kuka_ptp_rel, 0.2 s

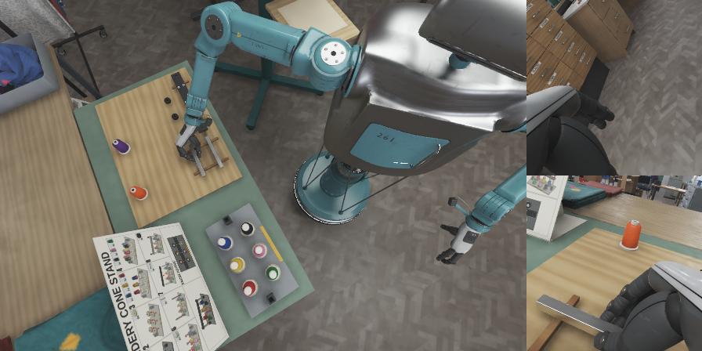R joints 82 106 -140 83 59 22 76, 238 -644 31, 36 34 -87, 69 -72 0, 10, tips 15 34 124, 21 58 126, 4 59 125. L joints -32 52 -8 128 7 -48 48, 294 325 -14, 0 0 -100, -100 0 0, 96, tips 15 12 123, 21 -106 124, 4 -106 125. Torso joints 357. Base. Camera 510 -258 928, -29 -11 -95, -28 96 -3

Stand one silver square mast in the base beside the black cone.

R: PTP_REL {A1 -1.37, A2 0.72, A3 2.00, A4 0.82, A5 -1.04, A6 -0.58, A7 0.73}
R: GRIP(0.0)
R: SET_index({index_x 0.5, index_y -1.1, index_z -0.5})
L: PTP_REL {A1 -0.06, A2 0.02, A3 0.04, A4 0.00, A5 0.00, A6 0.05, A7 0.01}
